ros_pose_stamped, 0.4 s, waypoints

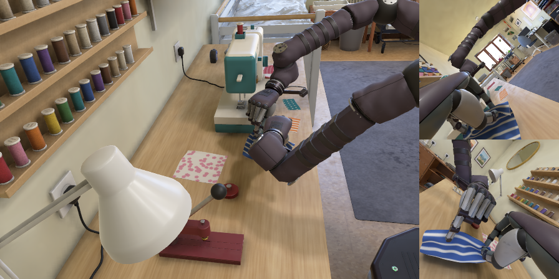R 741 -88 81, 27 39 -88, 36 81 47, 0, tips 15 36 139, 16 50 140, 7 37 65, -9 36 57, -23 35 52. L 661 -67 73, -2 -62 -78, 22 76 -61, 0, tips 15 -32 141, 15 -46 142, 7 -37 66, -9 -36 58, -23 -35 52. Camera 677 841 674, 20 -81 -55, -98 -19 -8
right_pose: {position: {x: 0.7413, y: -0.0883, z: 0.0813}, orientation: {x: 0.213, y: 0.946, z: 0.225, w: 0.091}}
right_gripper: {position: 0.0000}
right_thumb: {thumb_x: 0.0149, thumb_y: 0.0360, thumb_z: 0.1389}
right_index: {index_x: 0.0156, index_y: 0.0505, index_z: 0.1404}
right_middle: {middle_x: 0.0072, middle_y: 0.0371, middle_z: 0.0654}
right_ring: {ring_x: -0.0089, ring_y: 0.0364, ring_z: 0.0573}
right_little: {little_x: -0.0233, little_y: 0.0354, little_z: 0.0520}
left_pose: {position: {x: 0.6605, y: -0.0672, z: 0.0725}, orientation: {x: 0.109, y: 0.938, z: -0.328, w: 0.027}}
left_gripper: {position: 0.0000}
left_thumb: {thumb_x: 0.0147, thumb_y: -0.0318, thumb_z: 0.1406}
left_index: {index_x: 0.0148, index_y: -0.0457, index_z: 0.1424}
left_middle: {middle_x: 0.0072, middle_y: -0.0374, middle_z: 0.0656}
left_ring: {ring_x: -0.0088, ring_y: -0.0363, ring_z: 0.0576}
left_little: {little_x: -0.0235, little_y: -0.0352, little_z: 0.0520}

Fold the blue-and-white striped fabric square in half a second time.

right_pose: {position: {x: 0.7261, y: -0.0899, z: 0.0856}, orientation: {x: 0.196, y: 0.955, z: 0.206, w: 0.081}}
right_thumb: {thumb_x: 0.0160, thumb_y: 0.0459, thumb_z: 0.1359}
right_index: {index_x: 0.0170, index_y: 0.0396, index_z: 0.1359}
right_middle: {middle_x: 0.0071, middle_y: 0.0369, middle_z: 0.0658}
right_ring: {ring_x: -0.0088, ring_y: 0.0361, ring_z: 0.0577}
right_little: {little_x: -0.0232, little_y: 0.0351, little_z: 0.0523}
left_pose: {position: {x: 0.6397, y: -0.0703, z: 0.0888}, orientation: {x: 0.067, y: 0.951, z: -0.302, w: -0.022}}
left_thumb: {thumb_x: 0.0160, thumb_y: -0.0452, thumb_z: 0.1368}
left_index: {index_x: 0.0172, index_y: -0.0314, index_z: 0.1359}
left_middle: {middle_x: 0.0071, middle_y: -0.0373, middle_z: 0.0653}
left_ring: {ring_x: -0.0088, ring_y: -0.0363, ring_z: 0.0575}
left_little: {little_x: -0.0228, little_y: -0.0344, little_z: 0.0526}
